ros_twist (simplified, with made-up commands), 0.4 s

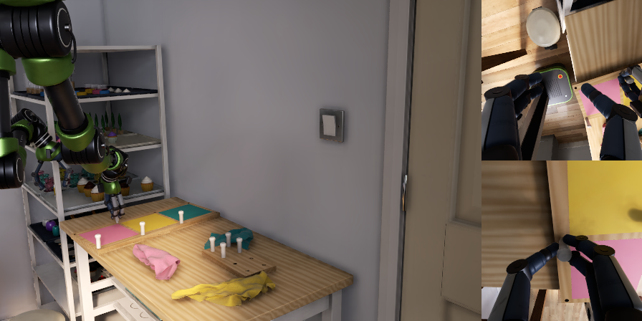R 425 310 829, 10 1 -99, 12 -99 0, 0, tips 0 -10 144, 12 10 147, -12 -1 144. L 242 401 961, 0 0 -100, 94 -35 0, 60, tips 0 39 145, 12 -38 146, -12 -37 146. Base. Camera -204 -1303 1383, 59 78 -21, 80 -60 -3

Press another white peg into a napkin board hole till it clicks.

right_twist: {linear: {x: -0.001, y: 0.001, z: -0.006}, angular: {x: 0.00, y: 0.00, z: 0.00}}
right_gripper: {position: 0.000}
right_thumb: {thumb_x: 0.000, thumb_y: 0.000, thumb_z: 0.000}
right_index: {index_x: 0.000, index_y: -0.007, index_z: -0.004}
right_middle: {middle_x: 0.000, middle_y: 0.003, middle_z: 0.003}
left_twist: {linear: {x: 0.000, y: 0.000, z: 0.000}, angular: {x: 0.00, y: 0.00, z: 0.00}}
left_gripper: {position: 0.060}
left_thumb: {thumb_x: 0.000, thumb_y: 0.000, thumb_z: 0.000}
left_index: {index_x: 0.000, index_y: 0.000, index_z: 0.000}
left_middle: {middle_x: 0.000, middle_y: 0.000, middle_z: 0.000}
cmd_vel: {linear: {x: 0.000, y: 0.000}, angular: {z: 0.000}}
